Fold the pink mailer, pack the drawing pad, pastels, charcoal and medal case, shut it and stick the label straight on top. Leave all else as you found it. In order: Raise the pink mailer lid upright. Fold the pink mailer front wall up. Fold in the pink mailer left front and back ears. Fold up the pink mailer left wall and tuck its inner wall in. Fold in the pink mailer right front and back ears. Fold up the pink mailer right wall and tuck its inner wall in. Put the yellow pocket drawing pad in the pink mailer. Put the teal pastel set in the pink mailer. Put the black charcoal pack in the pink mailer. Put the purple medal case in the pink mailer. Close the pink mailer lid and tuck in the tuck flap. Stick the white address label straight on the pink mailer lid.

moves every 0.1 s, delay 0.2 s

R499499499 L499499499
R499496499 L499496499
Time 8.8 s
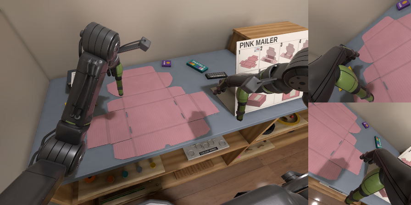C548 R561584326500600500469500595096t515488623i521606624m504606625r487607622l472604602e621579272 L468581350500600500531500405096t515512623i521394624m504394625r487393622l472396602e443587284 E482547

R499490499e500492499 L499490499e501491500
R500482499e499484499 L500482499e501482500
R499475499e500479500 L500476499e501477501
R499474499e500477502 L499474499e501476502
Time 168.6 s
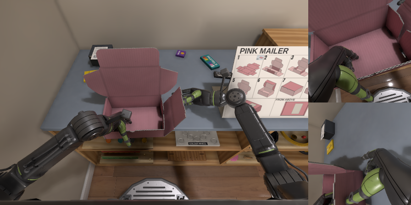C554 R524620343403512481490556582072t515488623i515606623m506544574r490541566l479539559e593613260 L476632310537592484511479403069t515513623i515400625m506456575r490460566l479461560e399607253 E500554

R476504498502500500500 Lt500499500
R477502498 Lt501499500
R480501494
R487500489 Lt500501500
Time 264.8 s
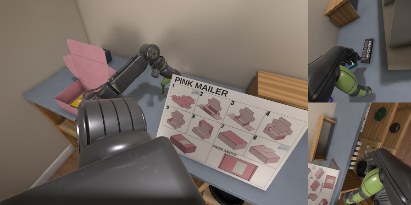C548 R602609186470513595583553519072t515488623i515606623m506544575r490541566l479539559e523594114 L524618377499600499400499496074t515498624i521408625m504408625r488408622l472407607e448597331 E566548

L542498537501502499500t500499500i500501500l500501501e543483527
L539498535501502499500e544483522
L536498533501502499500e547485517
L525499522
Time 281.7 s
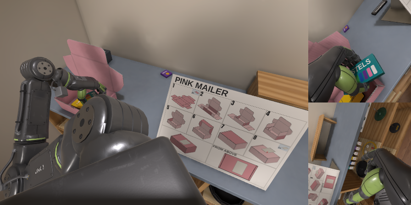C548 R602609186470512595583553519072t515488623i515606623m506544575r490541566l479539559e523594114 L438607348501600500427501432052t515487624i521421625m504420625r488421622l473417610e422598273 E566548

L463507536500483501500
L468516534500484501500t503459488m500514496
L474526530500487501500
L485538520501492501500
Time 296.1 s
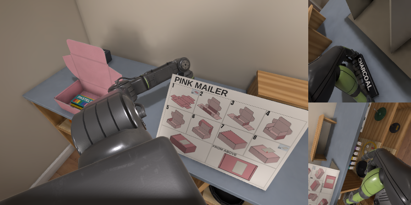C548 R601609186470512595583553519072t515488623i515606623m506544575r490541566l479539559e522594114 L551638370501600500416501554096t515521618i521392623m504393624r488399622l473414609e472593344 E566548

Lt500486505i500509503m500502501l499483495
Lt500478506i500513504m500505501
Lt500478505i500516504m500508501
Lt500481504
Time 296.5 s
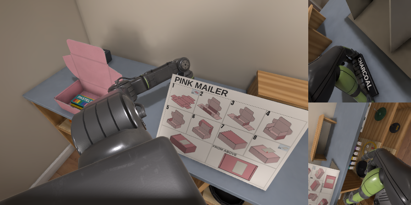C548 R601609186470513595583553519072t515488623i515606623m506544575r490541566l479539559e523594114 L551638370501600500416501554096t515518620i521392623m504392624r488399622l472401605e472593344 E566548

Li499518505m500510501
hold
hold
hold
hold
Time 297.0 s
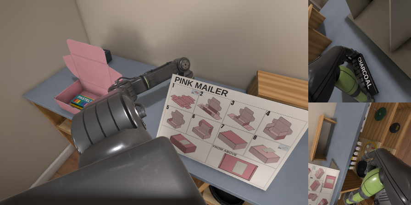C548 R601609186470512595583553519072t515488623i515606623m506544575r490541566l479539559e523594114 L551638370501600500416500554096t516516621i521391623m504392624r488398622l472399604e472593344 E566548

hold
hold
hold
Lt499483503
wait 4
L500496500
L500488500t499484503i500519505m500510502
L500476500
L500471499
L500480499
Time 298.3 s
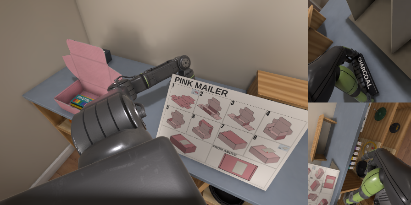C548 R601609186470513595583553519072t515488623i515606623m506544575r490541566l479539559e522594114 L550635370500600500416500554096t516516621i521392623m504392624r488398622l472399604e471592345 E566548

L500492500
hold
hold
hold
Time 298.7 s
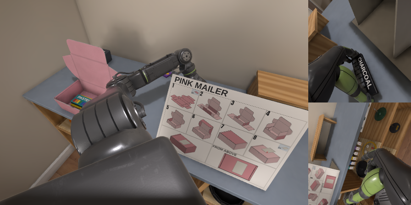C548 R601609186470513595583553519072t515488623i515606623m506544575r490541566l479539559e522594114 L550628370500600500416500554096t516516621i521392623m504393625r488398622l472399604e470589347 E566548

Lt499485503i499518505
hold
hold
hold
hold
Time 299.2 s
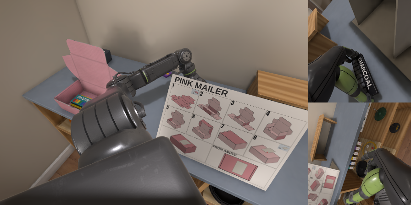C548 R601609186470513595583553519072t515488623i515606623m506544575r490541566l479539559e522594114 L550628370500600500416500554096t516517621i521392623m504393625r488398622l472399604e471589346 E566548

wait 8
Le504508496
Lt499486503i499518505e509517491
Le513521488
Le516520487
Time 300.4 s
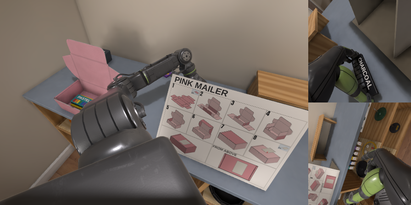C548 R601609186470513595583553519072t515488623i515606623m506544575r490541566l479539559e523594114 L550628370500600500416500554096t515517620i521393624m504393625r488398622l472399604e471590346 E566548

Le517518488
hold
hold
hold
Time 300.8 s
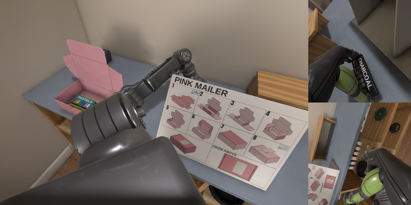C548 R601609186470513595583553519072t515488623i515606623m506544575r490541566l479539559e522594114 L550628370501600500416500554096t515517620i521393624m504394625r488398622l472399604e478599340 E566548

hold
hold
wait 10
L479494495500494500500e480506492
L458488489500489500500e459510484
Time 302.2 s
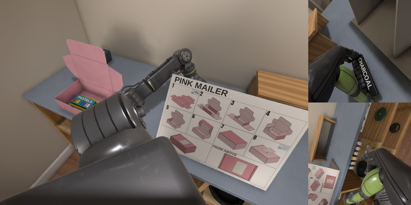C548 R601609186470513595583553519072t515488623i515606623m506544575r490541566l479539559e522594114 L550628370500600500416500554096t515517620i521393624m504394625r488398622l472399604e478599340 E566548

L449486487500488500500
L450487488500488500500
L451487488499488500500
L452487487499488501500e459501475
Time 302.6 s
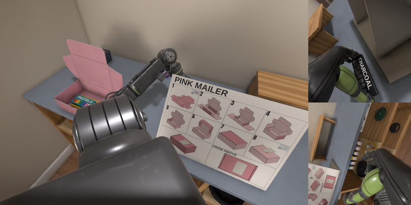C548 R601609186470513595583553519072t515488623i515606623m506544575r490541566l479539559e523594114 L533623366501600501409500541096t515517620i521393624m504394625r488398622l472399604e464603334 E566548

L452488486499486501500e460500472
L453488484499485501500e461499467
L455489482499483501500e463498464
L457490482500482501500e471501460
